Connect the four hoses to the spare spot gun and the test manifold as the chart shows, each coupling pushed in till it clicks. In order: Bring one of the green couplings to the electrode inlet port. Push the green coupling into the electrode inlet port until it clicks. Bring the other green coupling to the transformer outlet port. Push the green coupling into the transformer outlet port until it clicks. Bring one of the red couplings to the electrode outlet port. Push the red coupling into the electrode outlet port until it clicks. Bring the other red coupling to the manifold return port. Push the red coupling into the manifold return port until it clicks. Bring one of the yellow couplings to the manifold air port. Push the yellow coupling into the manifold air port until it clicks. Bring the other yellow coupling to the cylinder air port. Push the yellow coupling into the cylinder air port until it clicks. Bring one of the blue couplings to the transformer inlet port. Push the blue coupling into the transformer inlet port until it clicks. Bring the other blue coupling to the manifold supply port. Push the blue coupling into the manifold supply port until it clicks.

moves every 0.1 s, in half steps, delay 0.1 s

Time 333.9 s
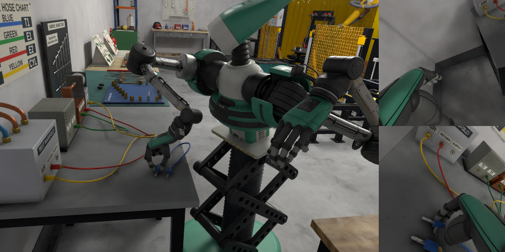C522 R477624460498600498401499515010t515532625i524556626m507558625r490540559l479540553e454542518 L559570393500600500585500552096t515512623i521394624m504394625r487393622l472396602e640578426

R500476500
R500484500r500501499l500501499
hold
hold
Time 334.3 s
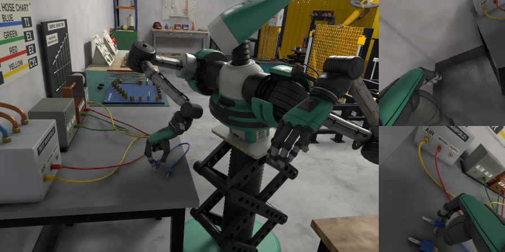C522 R477619460498600498401499516010t515532625i524556626m507558625r490541557l478541551e454540519 L560570393500600500585500552096t515512623i521394624m504394625r487393622l472396602e640578426

Ri496483492r499502499
R499498501
R487486503499506499500
R474470507497514497500
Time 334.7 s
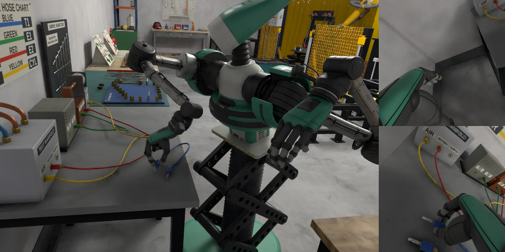C522 R477619460498600498401498515010t515532625i523556626m507558625r490543556l478542551e454540519 L560570393500600500585500552096t515512623i521394624m504394625r487393622l472396602e640578426

R460454512497520497500
R451444514496524496500e492474542
R449448518496526496500
R451458520495526497500
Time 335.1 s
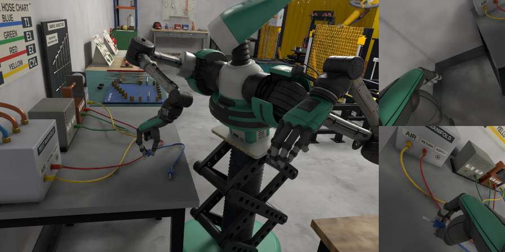C522 R467609463501600495405502531010t515532625i523556626m506558625r490543556l478542551e452536527 L560570393500600500585500552096t515512623i521394624m504394625r487393622l472396602e640578426

R452474521495528497500
R452486524496528496500
R453494528496526496500
R454496530495526497500t506533486
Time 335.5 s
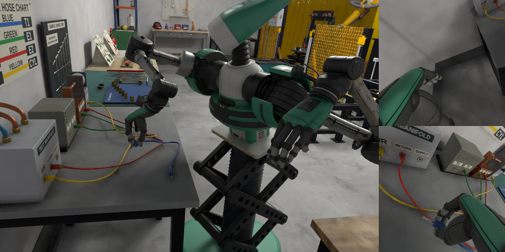C522 R457604468502600491414507550010t515532625i523556626m506558625r490543556l478542551e450535535 L560571393500600500585500552096t515512623i521394624m504394625r487393622l472396602e640578426

R454496533495528497500
R454496535496528496500e495502539
R452498537496526496500
R454498538495526497500
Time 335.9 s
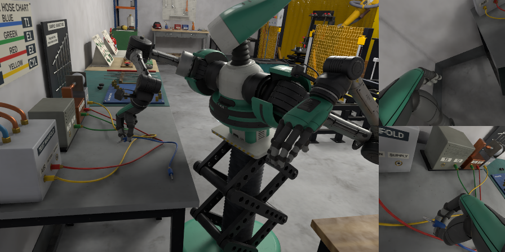C522 R447603475503599486426511566010t515532625i523557626m506558625r490543556l478542551e448536544 L560571393500600500585500552096t515512623i521394624m504394625r487393622l472396602e640578426

R454498541495528497500
R453498544496526496500
R453498544496526496500e502504544
R452500542495526497500
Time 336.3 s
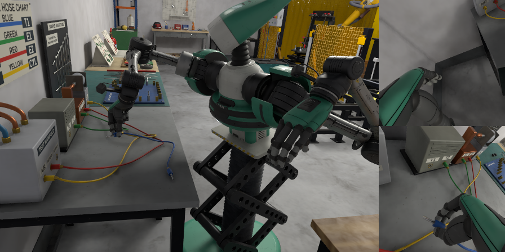C522 R436603483503598482441516579010t515532625i523557626m506558625r490543556l478542551e447538554 L560570393500600500585500552096t515512623i521394624m504394625r487393622l472396602e640578425

R451502541495526497500
R451506541496524496500
R448510541496524496500
R448520541495524497500
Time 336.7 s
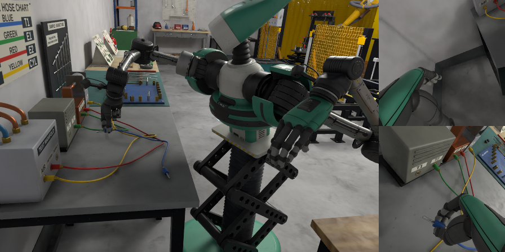C522 R427603491502598478455521587010t515532625i523557626m506558625r490543556l478542551e448540562 L560571393500600500585500552096t515512623i521394624m504394625r487393622l472396602e640577426

R448528544496524498500e503512524
R446532545497522497500
R448530541497520497500
R454530535496518498500
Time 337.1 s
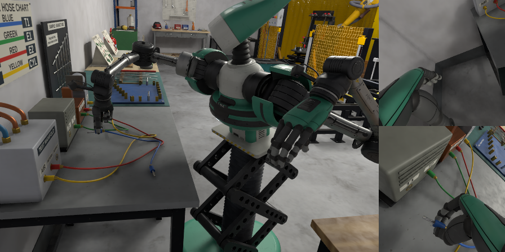C522 R414610501501597474474525593010t515532625i523557626m506558625r490543556l478542551e448543568 L560570393500600500585500552096t515512623i521394624m504394625r487393622l472396602e640577426

R466524528496514498500
R476516521497510500500
R488508511500506500500
hold
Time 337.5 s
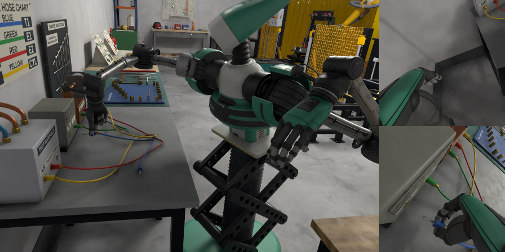C522 R407615507499596472483528595010t515532625i523557626m506558625r490543556l478542551e449547570 L560570393500600500585500552096t515512623i521394624m504394625r487393622l472396602e640577426

hold
hold
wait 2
R500498500499500499500
hold
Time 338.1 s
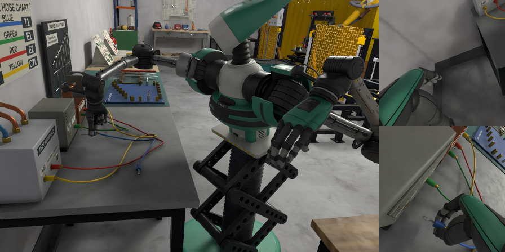C522 R407615507499596472483527595010t515532625i523557626m506558625r490543556l478542551e449547570 L560570393500600500585500552096t515512623i521394624m504394625r487393622l472396602e640577426

R500498500
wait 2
R493500498500502503500
R486500496
R485500498500504503500
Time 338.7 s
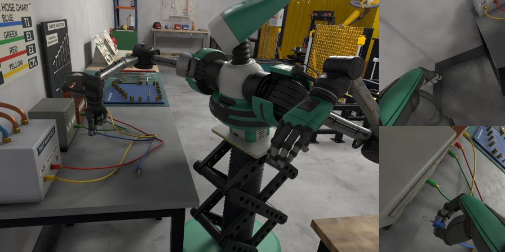C522 R406615506499596472484528595010t515532625i523557626m506558625r490543556l478542551e449547570 L560570393500600500585500552096t515512623i521394624m504394625r487393622l472396602e640577426

R485498498
R485498498499504501500
R486500499500504503500
R484500500500504503500
